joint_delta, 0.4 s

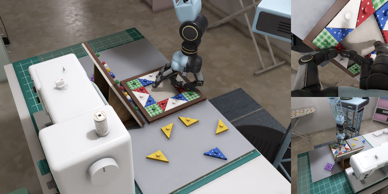R joints -21 64 7 135 17 -24 -9, 394 181 46, 7 2 -100, 95 29 8, 6, tips 0 -17 158, 30 107 169, 0 12 161, -30 107 170. Torso joints 671. Camera 7 1019 863, 41 -60 -69, -84 -55 -2

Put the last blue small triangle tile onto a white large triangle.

R494482502513508505504506t500496500i500502499m500505500r500502499
